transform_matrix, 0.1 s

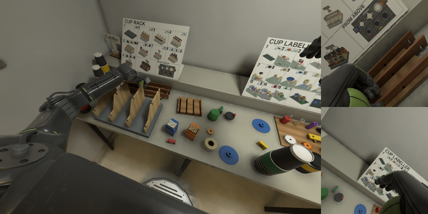R 476 -241 433, 0 0 -100, 100 0 0, 96, tips 15 -12 123, 21 106 124, 4 106 125, -13 107 122, -28 104 102. L 597 330 62, 3 6 -100, -100 7 -2, 12, tips 15 -33 124, 21 -60 125, 4 -60 125, -12 -61 122, -27 -63 109. Base. Head 20 52. Camera 94 26 607, 58 21 -79, 34 -94 0
right matrix: 0.000 1.000 -0.002 0.476 1.000 0.000 -0.001 -0.241 -0.001 -0.002 -1.000 0.433; gripper: 0.096; thumb: 0.015 -0.012 0.123; index: 0.021 0.106 0.124; middle: 0.004 0.106 0.125; ring: -0.013 0.107 0.122; little: -0.028 0.104 0.102
left matrix: -0.066 -0.997 0.025 0.597 -0.996 0.067 0.057 0.330 -0.058 -0.021 -0.998 0.062; gripper: 0.012; thumb: 0.015 -0.033 0.124; index: 0.021 -0.060 0.125; middle: 0.004 -0.060 0.125; ring: -0.012 -0.061 0.122; little: -0.027 -0.063 0.109
base: 0.000 0.000 0.000
head: 0.351 0.908

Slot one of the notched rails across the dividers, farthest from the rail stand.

right matrix: 0.000 1.000 -0.001 0.475 1.000 0.000 0.000 -0.241 0.000 -0.001 -1.000 0.433
left matrix: -0.065 -0.998 0.026 0.597 -0.996 0.066 0.057 0.331 -0.059 -0.022 -0.998 0.050; thumb: 0.015 -0.033 0.125; middle: 0.004 -0.060 0.126
head: 0.349 0.907
